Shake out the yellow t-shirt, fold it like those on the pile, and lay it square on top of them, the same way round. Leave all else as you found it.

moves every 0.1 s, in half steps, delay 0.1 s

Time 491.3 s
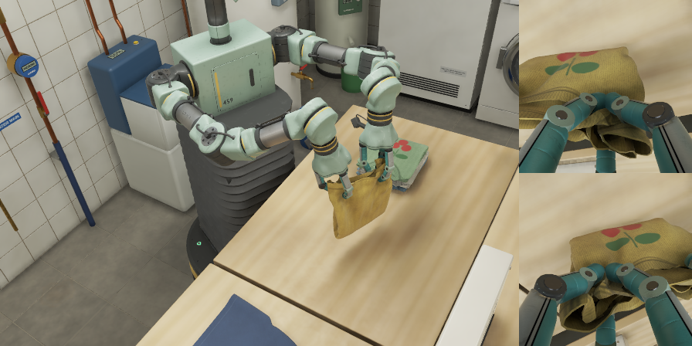C541 R525729485525597501597475499004t500491648i507503649m489507647e451701508 L549729499498598481550518585002t500506647i504497648m487493646e559694577

hold
R498494510500504500500 L501494507500504500500
R501492518502508501500 L504490510503508499500
R503490525503510499500 L509488515503510499500
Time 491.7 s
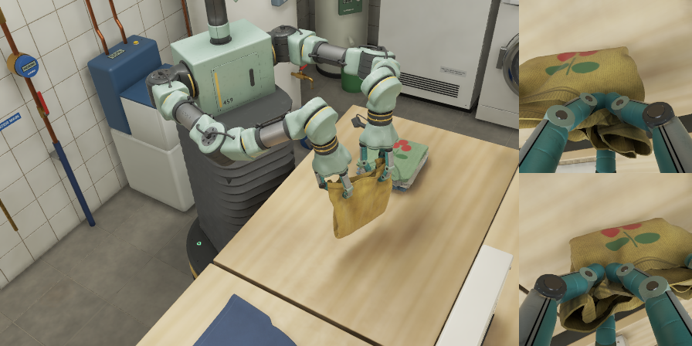C541 R525729485525597501597475498004t500491648i507503649m489507647e451701508 L550729499498598481551518584002t500506647i504497648m487493646e559694577

R506488528504512500500 L510486517504512500500
R505488530504512500500 L512486518504512500500
R506486533504514500500 L512484518504514500500
R507488535504516500500 L513484521504514500500
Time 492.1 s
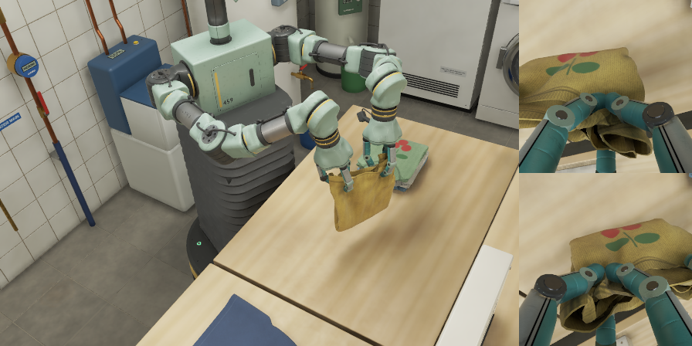C541 R527727490525597502596475491004t500491648i508503649m489507647e451700508 L552727502497599483557516581002t500506647i504497648m487493646e560693578

R508486533504516500500 L515484521504516500500
R511484537506516500500 L515484521506516500500
R513484538506518500500 L518486520506518500500
R512486539507518499500 L516486519507518499500
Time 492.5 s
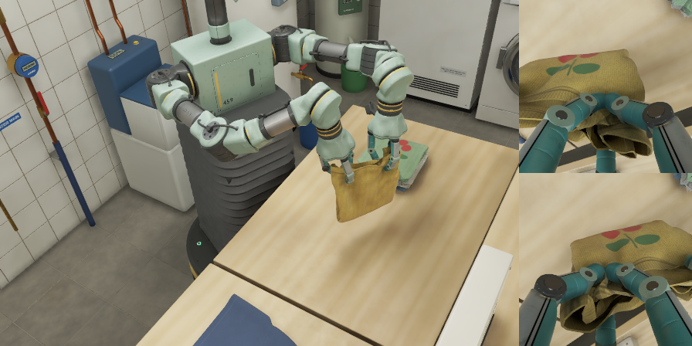C541 R529725496525597502595476480004t500491648i508503649m489507647e452698508 L555725505495599487565513575002t500506647i504497648m487493646e561691579

R512486539507520499500 L516486519505520498500
R511488541507520499500 L515486521505520498500
R512488546506520500500 L519486523506520500500
R513490548506522500500 L519486527507520499500
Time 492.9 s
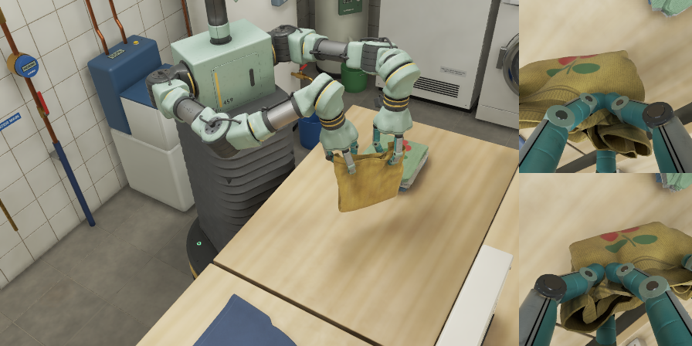C541 R532723503526597503592477467004t500491648i508503649m489507647e453695510 L558723508494599491573510567002t500506647i504497648m486493646e561689580

R515490549506522500500 L518488529507522499500
R517492548507522499500 L518492531507522499500
R520492547510522497500 L518494531509522499500
R521492550510520497500 L518496531510520497500
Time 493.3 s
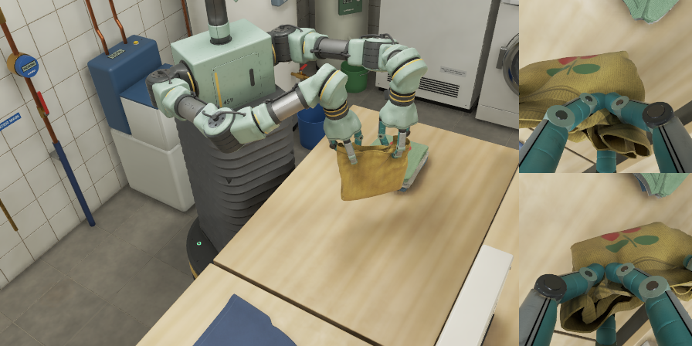C541 R535722511526597503586478454004t500491648i508503649m489507647e455693511 L562722514494600496582507557002t500506647i504497648m486493646e563688581

R521492550510520497500 L515496532510520496500e500484504
R520494551510520496500 L515496532510520496500e500480504
R518494551510520496500 L517496533510520496500e501478509
R517496552510520496500 L517496533510522496500e501480509
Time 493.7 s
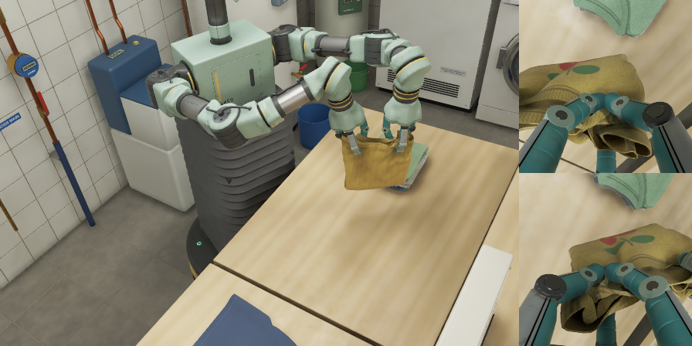C541 R540721520528596506579480442004t500491648i508503649m489507647e458692514 L566722519496600504589502546002t500506647i504497648m486494646e564685584

R517496552510522496500 L517494533510522496500e500478506
R517498552510522496500e518508514 L519492534510522496500e500478506
R517496554510522496500e518510514 L521492534510520496500e500478506
R519498555513520495500 L518494535510520496500e501482509
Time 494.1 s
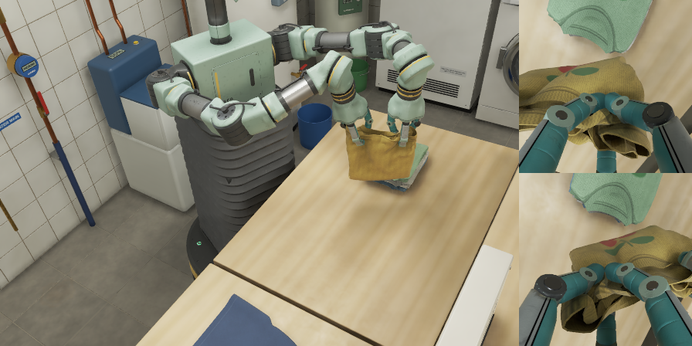C541 R544721530531595508570482431004t500490648i508503649m489508647e460691516 L570721525499599510594497534002t500506647i504497648m486494646e565681587

R521496554513520495500 L516496535510520496500e501484509
R523496550510520496500 L514496534510522496500e501484509
R525494551510522496500 L515496532512522496500e498484506
R523494550510522496500 L515496532512522496500e500490506
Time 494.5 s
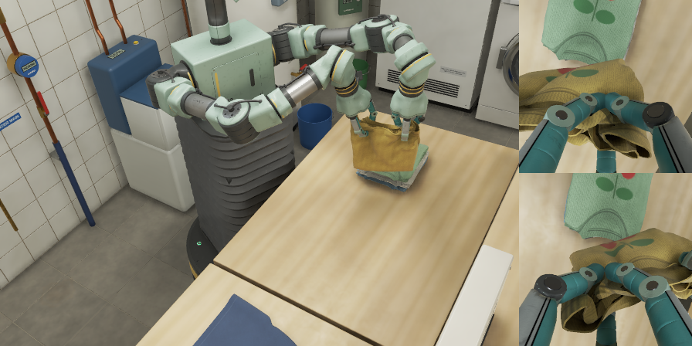C541 R548721539535593510560486422004t500490648i508503649m490508647e463692518 L574721531503599517598493521002t500506647i504497648m486493646e566677590

R524496553510520496500 L515496532510520496500e501490507
R522496552510518496500 L515496532510518496500e501488509
R523496550510516496500 L515496532511516494500e499486513
R521496545511512494500 L516496535511514494500e500484511
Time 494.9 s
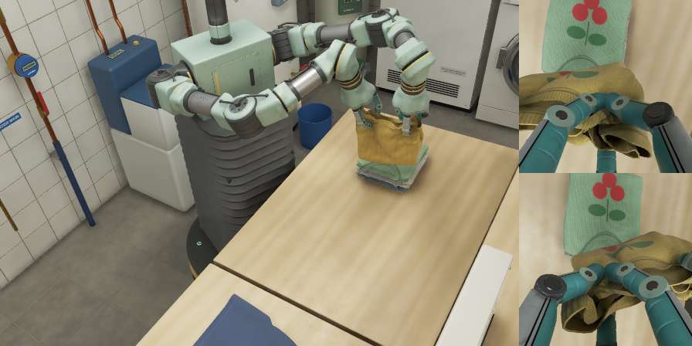C541 R553721549538592512550490414004t500490648i508503649m490508647e467691522 L577721537508597523599490508002t500506647i504497648m486493646e567674593

R522498541511510494500 L519496534511510494500e501488509
R522500541511508494500 L519498534511506494500e501490509
R521500539511506494500 L519500532511506494500e499490508
R519498538509506493500 L518500531511506494500
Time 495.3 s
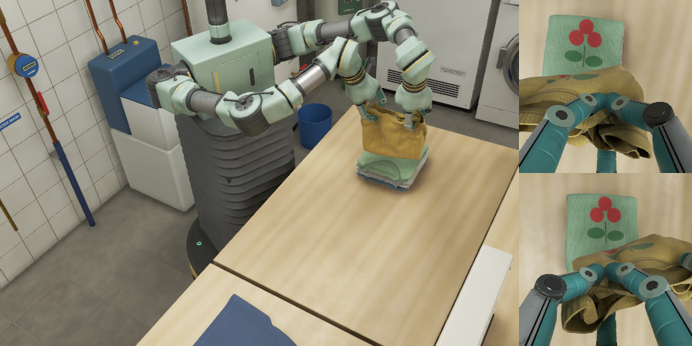C541 R558721557542589516544495410004t500490648i508503649m490508647e471693526 L582721544514595529599485501002t500506647i504497648m486494646e567670597

R517498533509506493500 L516498530509506493500
R516498535509506493500 L515498532509506493500
R516500535509504493500 L515500532509506493500
R516498535509504493500 L516500530509504495500
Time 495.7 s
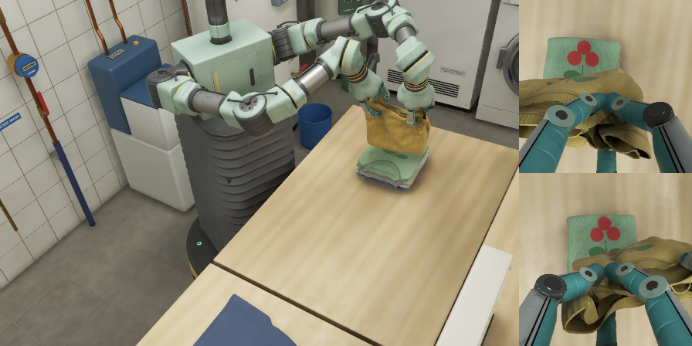C541 R562721563546586519540499408004t500490648i508503649m490508647e473695528 L586721549519592534598481496002t500506647i504497648m486494646e569668600

R516498530509506493500 L513500527509504495500
R514498529509506495500 L511498526509504495500e500496504
R514498529509504495500 L512498524509504495500e497492503
R510500528509504495500 L512498524509504495500
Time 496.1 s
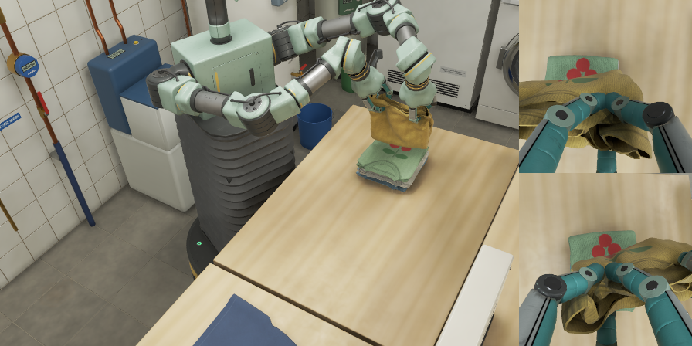C541 R565721568549584522538502407004t500490648i508503649m490508647e475696530 L588722554522590538598479493002t500506647i504497648m486494646e569668601

R509500525507504494500 L512500522506504496500
R510502523506504496500 L511500522506504496500
R512500524506504496500 L509500521506504496500
R511500522 L507498520506504496500
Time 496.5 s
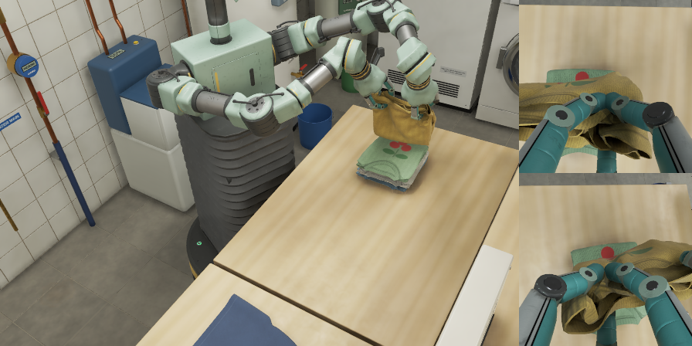C541 R568722573552582525536505407004t500490648i508503649m490508647e476698532 L591722558525588541597477489002t500506647i504497648m486494646e570667603

R508500516504502495500 L508498518505502498500
R504500510503502497500
L500498504503500499500
R498496504
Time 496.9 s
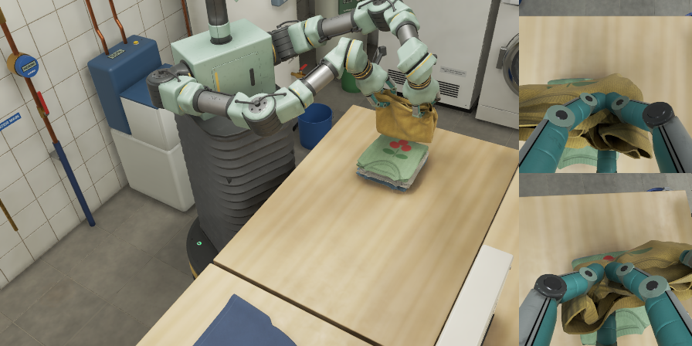C541 R570723575554580526534507406004t500490648i508503649m490508647e478699533 L593722560527586543596476488002t500507647i504497648m486494646e570667605

hold
hold
hold
hold
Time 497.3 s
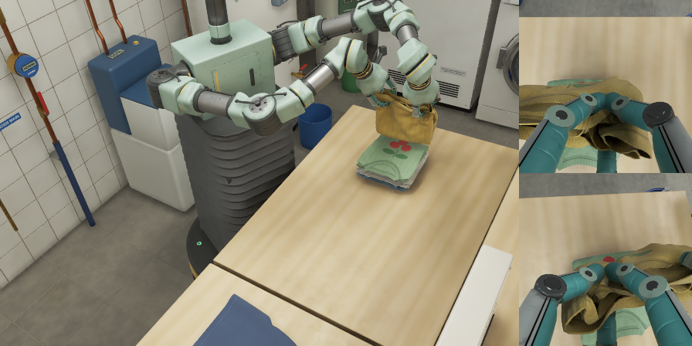C541 R570722576554580526534507406004t500490648i508503649m490508647e478699534 L593722560527586544596476487002t500507647i504497648m486494646e570667605

hold
L496496500
hold
hold
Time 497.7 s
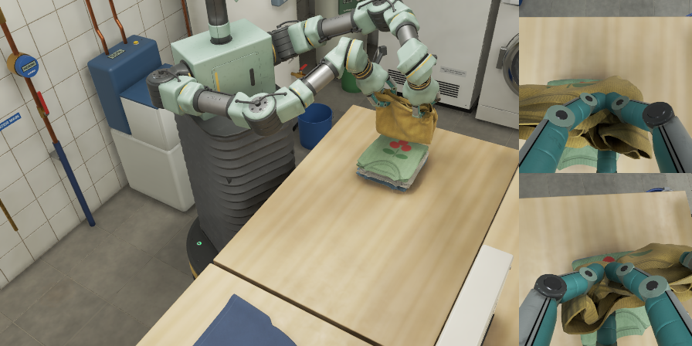C541 R570722576554580526534507406004t500490648i508503649m490508647e478699534 L593722560527586544596476487002t500507647i504497648m486494646e570667605

hold
R496498500
hold
R497500503 L498498504
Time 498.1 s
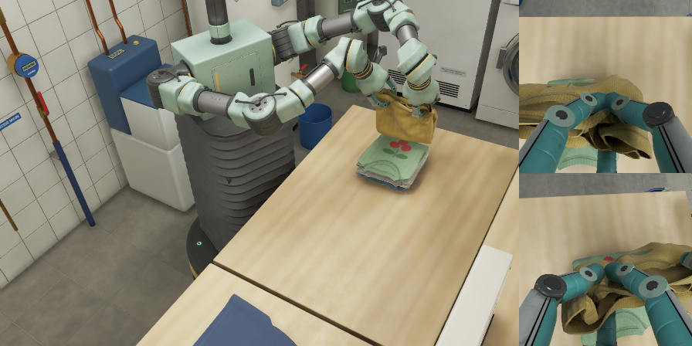C541 R570722576554580526534507406004t500490648i508503649m490508647e478699534 L593722560527586544596476487002t500507647i504497648m486494646e570667605

R501506507 L501502509
R504512512503500499500 L504506512501500498500
R505516513 L505512513
R506516511503500497500 L504516510503500497500
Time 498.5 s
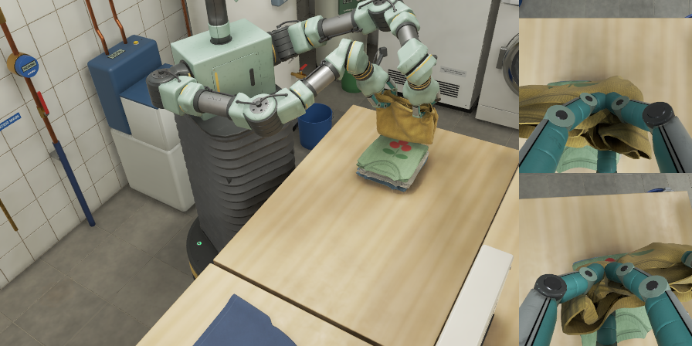C541 R571724577554580527534508406004t500490648i508503649m490508647e478700534 L593723561527586544596476487002t500507647i504497648m486494646e571667606

R505516509 L503518510
R502516505503500497500 L501518509503500497500
R500514504503500497500 L501518509503500497500
R496514498504500495500 L497518503504500495500
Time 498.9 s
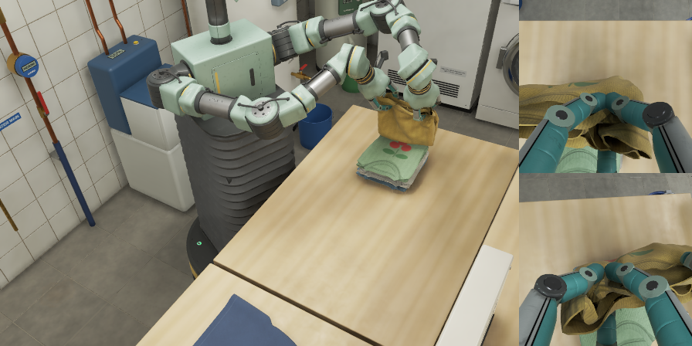C541 R572728578555579528534509407004t500490648i508503649m490508647e479703535 L595727563529584545596475487002t500507647i504497648m486494646e572669606

R491514494507500494500 L491518494506500496500
R486514486509500495500 L486516486509500495500
R482514480509500495500 L484516481509500493500
R478514476509500493500 L479514476509502493500
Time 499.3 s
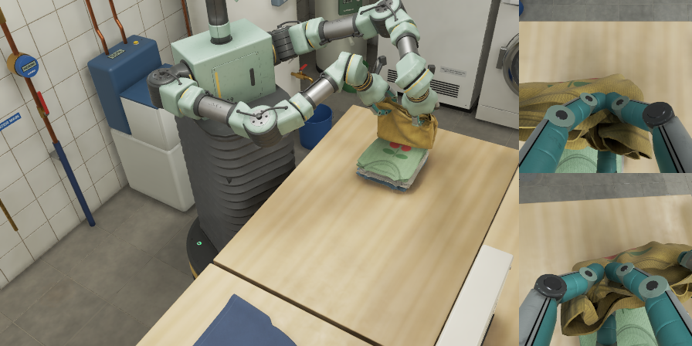C541 R572731577557576531535512407004t500490648i508503649m490508647e477708533 L594731562531582549595473486002t500507647i504497648m486494646e572671603

R475514472509500493500 L478514474509500493500
R475516470509500493500 L476514473509500493500
R478516474509500493500 L477516471509500493500
R480516475509500495500 L480518475509500495500
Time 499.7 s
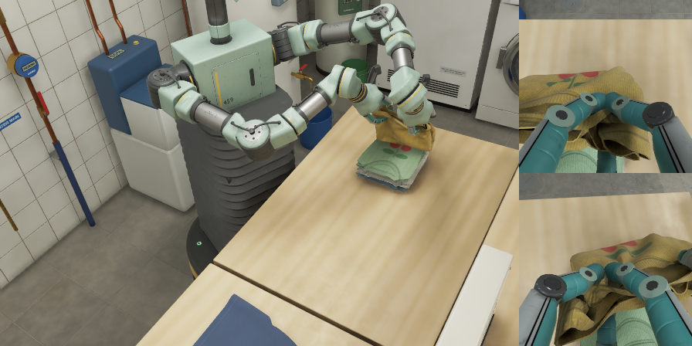C541 R568734572560572535535516408004t500490648i508503649m490508647e472715527 L590734557534577554594470484002t500507647i504497648m486494646e568672595

R481516477509500495500 L482518475507500494500
R483516478509500495500 L482516480507500494500
R483516478507500494500 L482514480507500494500
R482516480507500494500 L482514482507500494500
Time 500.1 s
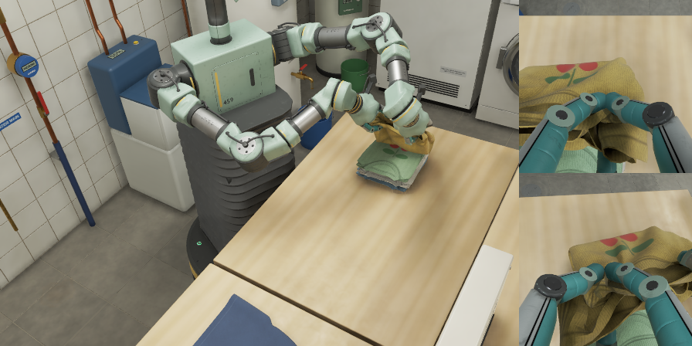C541 R565737568563568539536520409004t500490648i508503649m490508647e467721523 L588738553537573557593467482002t500507647i504497648m486494646e564675588

R483516482507500494500 L483514482507500494500
R484516485506500496500 L483516484506502496500
R484514487506500496500 L484516487506500496500
R485512490506500496500 L484514487506500496500
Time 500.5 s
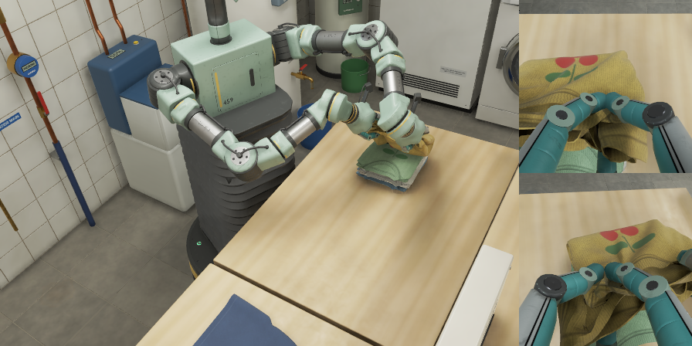C541 R563741564565564541536522409004t500490648i508503649m490508647e463727520 L585741549539570560592465481002t500507647i504497648m486494646e560678582

R486512488506500496500 L485514490506500496500
R487510488 L487510490
R490508492503500497500 L490506492503500497500
R493504495503500497500 L491502494
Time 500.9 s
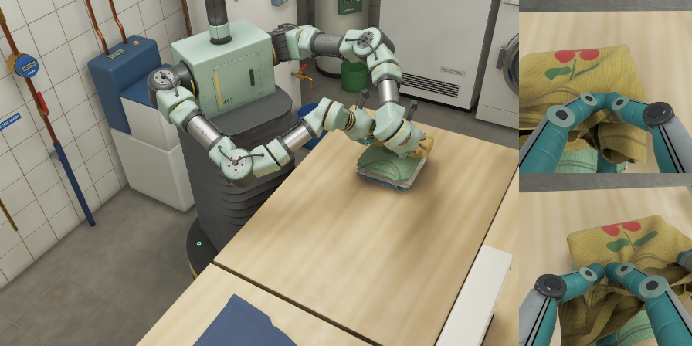C541 R561743562566561543537524410004t500490648i508503649m490508647e459732519 L583744547540567562591464480002t500507647i504497648m486494646e557681578

R494502498
hold
hold
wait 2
R494500498 L496500498501500498500
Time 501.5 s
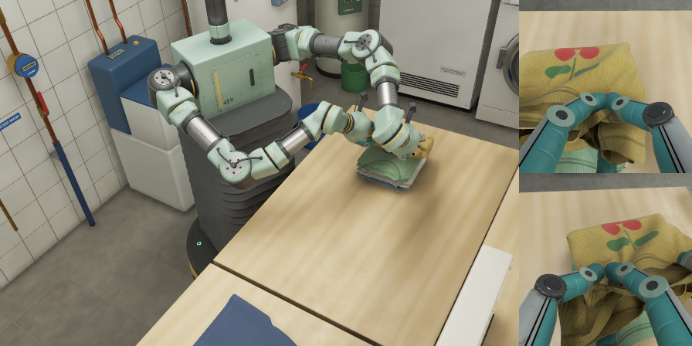C541 R561744561567560544537525411004t500490648i508503649m490508647e458733519 L583744546540566563591464480002t500507647i504497648m486494646e556681576

R493504495 L494502493
R490508492503500499500 L491508490503500499500
R490510492 L489510489
R489512491 L489512491503502499500
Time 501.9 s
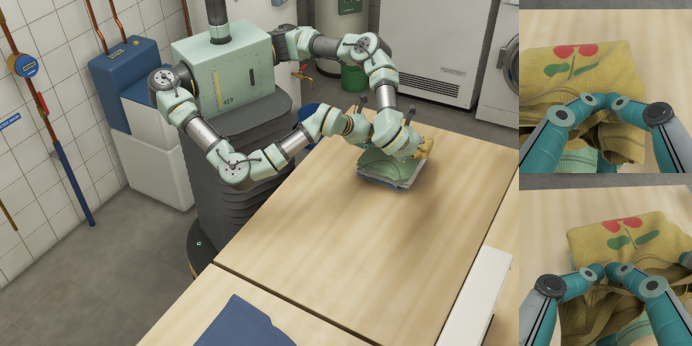C541 R560745560567560545537525411004t500490648i508503649m490508647e457734518 L582745545541565564591464479002t500507647i504497648m486494646e554683575

R489512491503500499500 L489514491
R487514488 L489514489503500499500
R487514488503500499500 L489514489503500499500
R488516487503500499500 L487514488503500499500
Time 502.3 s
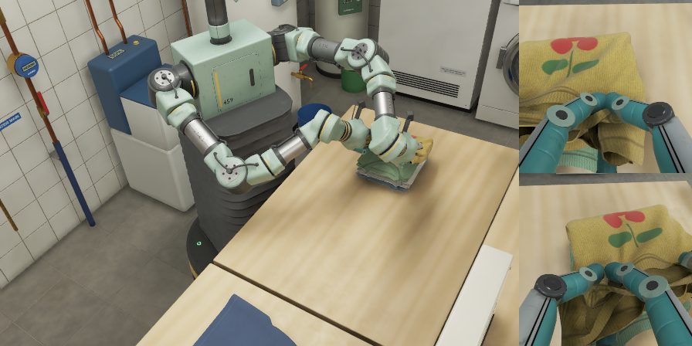C541 R558748558567559545537526411004t500490648i508503649m490508647e454738517 L581749543541564565591464478002t500507647i504497648m486494646e552687571

R490518487 L486516488503500499500
R490518487503500499500 L486518486503500499500
R491518490502500501500 L488518487
R491518490504500502500e493520506 L489518489503500499500
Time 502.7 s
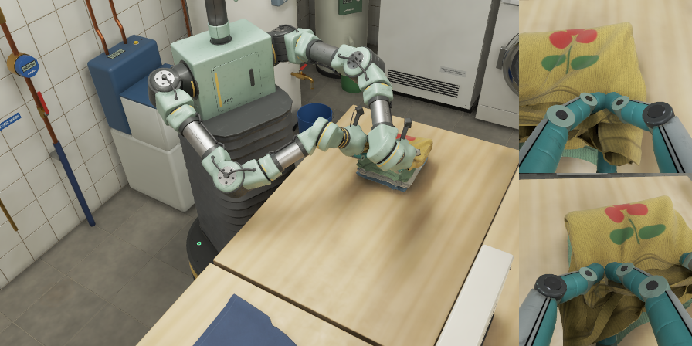C541 R557752556567558546537528412004t500490648i508503649m490508647e452741517 L579752540541563566590464478002t500507647i504497648m486494646e548691568

R492516493 L491514490502500501500
R491516494 L490514492502500501500
R493514495503500499500 L492512493502500501500
R493514495 L493512495
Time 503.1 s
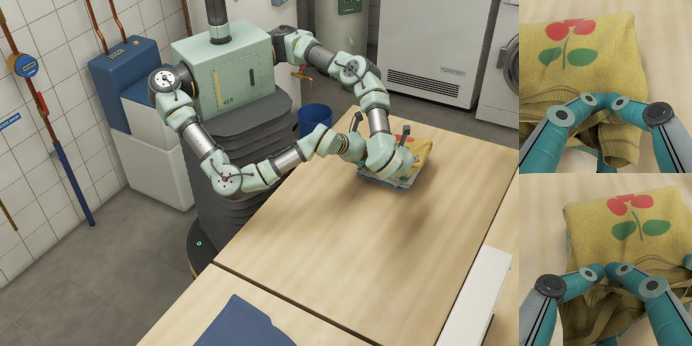C541 R556755554567558547537529412004t500490648i508503649m490508647e451743518 L578755538541562566591464477002t500507647i504497648m486494646e546694566

R495512496 L494510498
Rt500516492i480490487m516489491
Rt500517491i478489486m518488490
Ri477489485m518488489 L497502501
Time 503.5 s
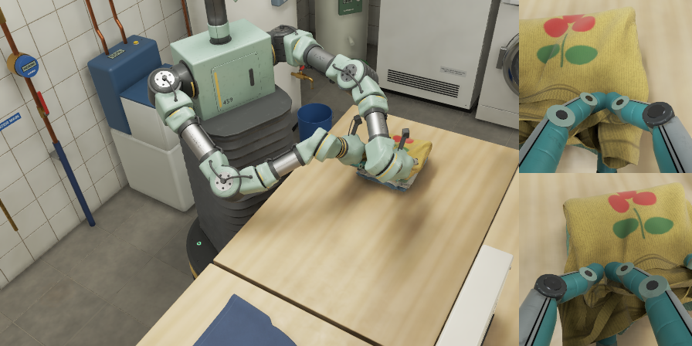C541 R555757554567557548537530412004t500490648i508503649m490507647e450745518 L577757537541562567591464477002t500507647i504497648m486494646e545697564

Rt500518490 L497500501
hold
R497500501
hold
R495498502 L496496505
L495496507
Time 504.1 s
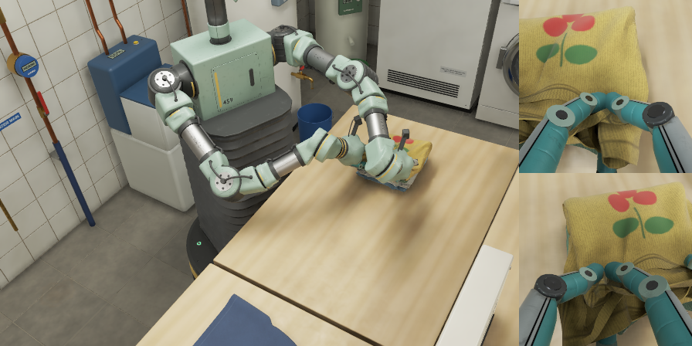C541 R555757554567557548537530412004t500490648i508503649m490507647e450745518 L577757537541562567591465477002t500507647i504497648m486494646e544697564

R492494503 L493494508
R491492505 L493492508
R491492505 L491490505
Rt500514493i482492489m514490492 Lt500487493i482511487m516507492
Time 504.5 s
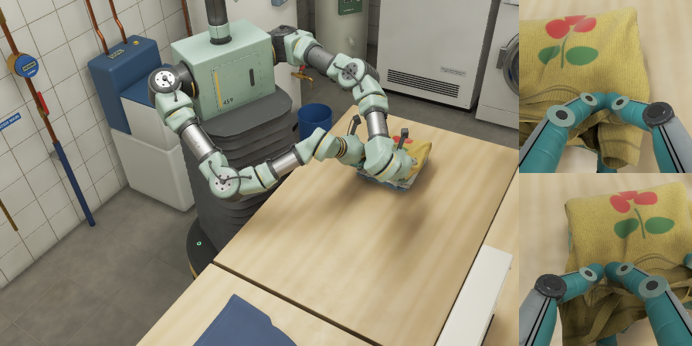C541 R555757554567557548537530412004t500490648i508503649m490508647e449745518 L576756538541562567591465477002t500507647i504497648m486494646e545696565

Rt500510495i486494492m510493495 L495492502t500491496i487508492m511504496
R497496503 Lt500492496i488507493m509503497
L497496503
hold
hold
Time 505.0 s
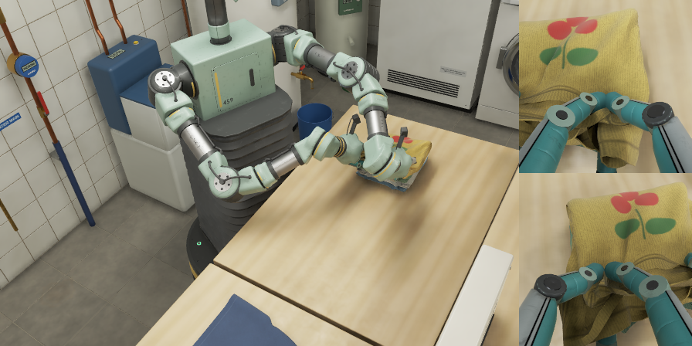C541 R554756554567557548537530412005t500490648i508503649m490508647e449745517 L576756538541562567591465477003t500507647i505497649m486493647e545695565

hold
hold
hold
L498496506
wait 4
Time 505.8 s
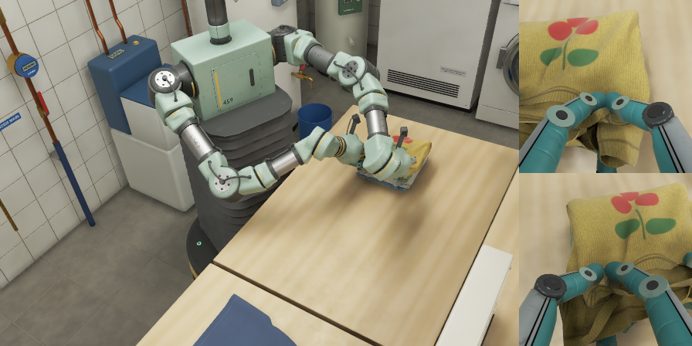C541 R554756555567557548537530412005t500490648i508503649m490508647e449745517 L576756538541562567591465477003t500507647i505497649m486493647e546695565

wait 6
R497496503
R498494504t500505496i491497494m506495496 L498494504t500497497i493504494m506502497
R498492506t500493498i504504497m495501499 L500492504t500510499i507497497m498497499
R500490506t500483498i514510497m487506499 L502488505t500519500i520489499m491493500
R499488508t500482500i517512499m486507500 L502488505t500515499i520488499m489492500
R499488508t500487500i515510500m485507501 L502488505t500514500
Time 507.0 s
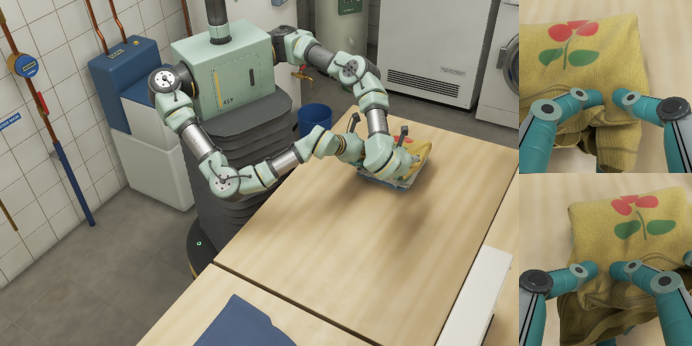C541 R554755555567557548537530412021t500479646i515508646m485510646e449744517 L576755539541562567591465477024t500520647i515492647m481489646e546694566

R498490506t500495500i507505500m487506501 L502490505t500507500
R498494504i502501500m488505501 L502492505i502499500m497498501
R497496503 Lt500501500m499500500
hold
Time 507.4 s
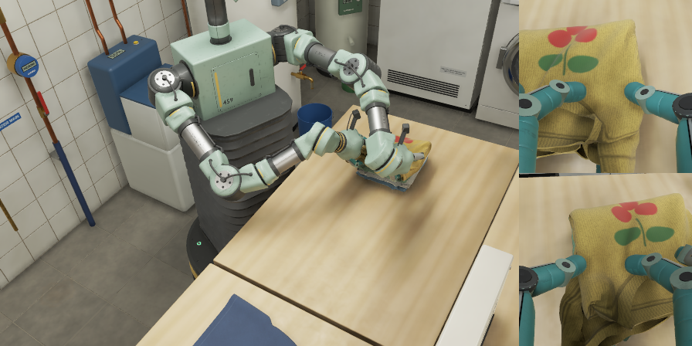C541 R555754556567557548537530412043t500471647i526515647m475515646e450743517 L577754539541562567591465477043t500529647i525485647m474485647e546693566

Lm501500500
Rm495501501 Lm501500500
R495500496 L496496498
R492500493m496500501 L493496495
R490500487499500502500m497500501 L490496492499500502500
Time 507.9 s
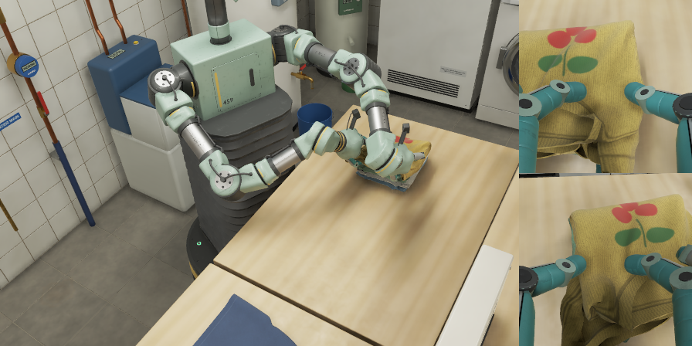C541 R554753556567557548538530412044t500471647i525515647m472516646e450743517 L577753539541562567591465477043t500529646i525485647m475485646e546693566

R486500486m498500501 L489496491
R486500486 L487496488497500501500
R484498487m499501501 L486496488497500501500
R484496485497500501500 L486496488495500502500
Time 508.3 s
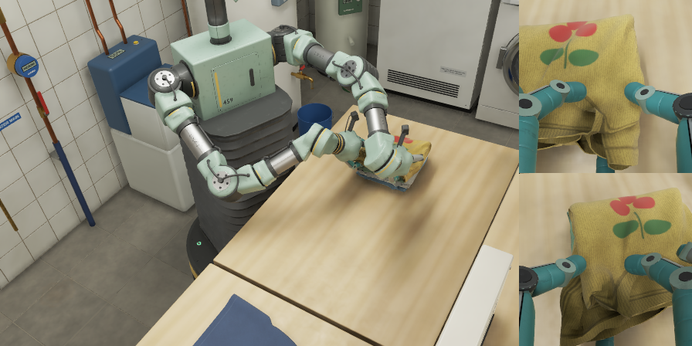C541 R553754554566558548537530412043t500471647i525515647m473514647e448743516 L576753537540563566591465478043t500529646i525485647m475485646e544694565

R483496484 L486496486
R484496485497500501500m501500500 L486496486497500503500
R483496484m503499499 L484496485497500503500
R483496482497500501500 L484496485
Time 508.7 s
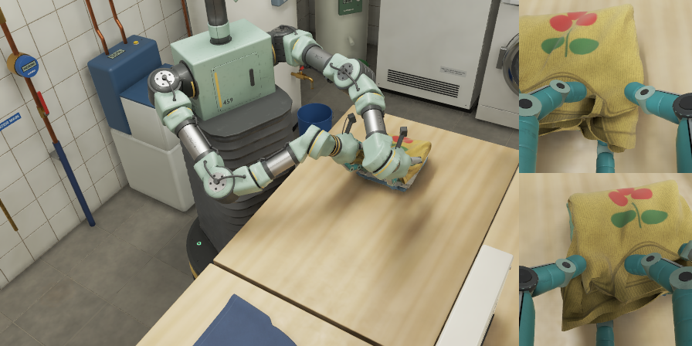C541 R550754551566559547537529412044t500471647i525515647m472515647e446742514 L574753533539565565592466478043t500529646i525485647m475485646e542695563

R481496484 L485496483495500502500
R483496484497500501500 L485496483
R484496485 L487494484495500502500
R486494486497500501500 L486492486495502502500
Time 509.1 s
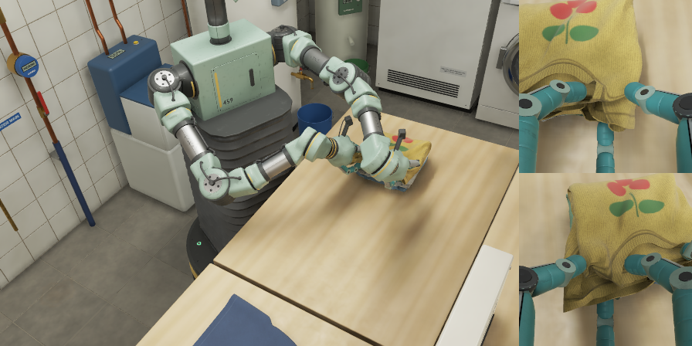C541 R547754547565560546537528411043t500471647i525515647m474514647e443741512 L571753530538567563592467480042t500529646i525485647m475485646e539697561

R484492487 L487490488495502502500
R483490489497500501500 L487490490495500502500
R482490491 L487490490497500503500
R484490491499500502500 L486490492497500503500
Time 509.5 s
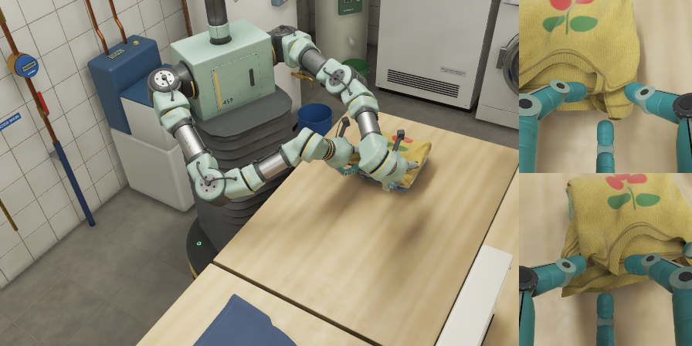C541 R545753545565561545537527411043t500471647i525515647m474514647e441740510 L570752527537570561593468480042t500529646i525485647m475485646e536697560

R486492492499500502500 L488490493497500503500
R487492495 L491492496
R488492497497500501500 L492494499497500501500
R492494499 L493496501
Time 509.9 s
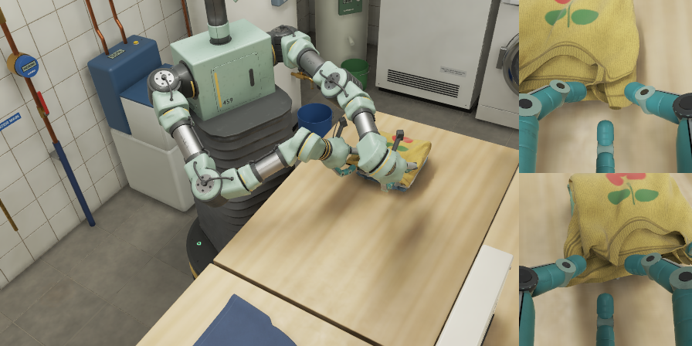C541 R542751543565562545536527411043t500471647i525515647m474514647e438739508 L568751524536572560593469481042t500529646i525485647m475485646e532699558

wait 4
L497496507
hold
hold
hold
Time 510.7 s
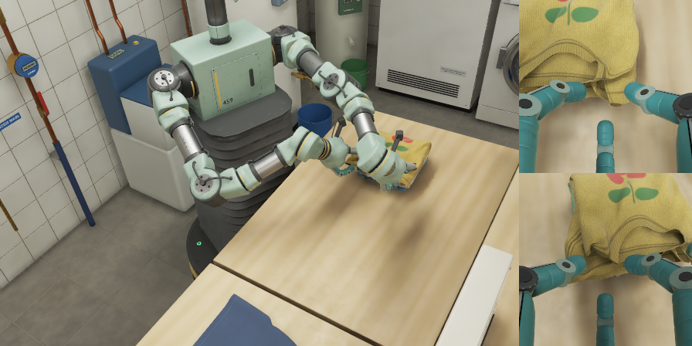C541 R542751543564562544536526411043t500471647i525515647m474514647e438738508 L568751524536572560593469481042t500529646i525485647m475485646e532699557

R498492504 L497488507496500500500e516498509
R497486503 L497480507491500501500e528478516
R497478503 L499474508488500502500
R495476502 L498472510487502501500
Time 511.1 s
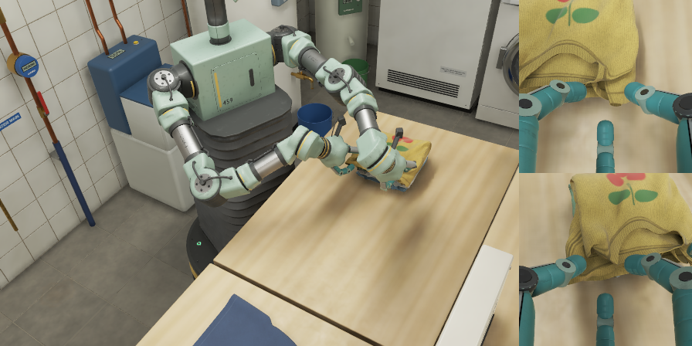C541 R541750543564562544536526411043t500471647i525515647m474514647e438738508 L568749524536574557593469482042t500529646i525485647m475485646e535697559

R493476501 L495470511487502501500
R493476501 L494468510484502502500
R492474503e503494499 L495466511484500502500
R492474503e503492499 L498464510481500503500
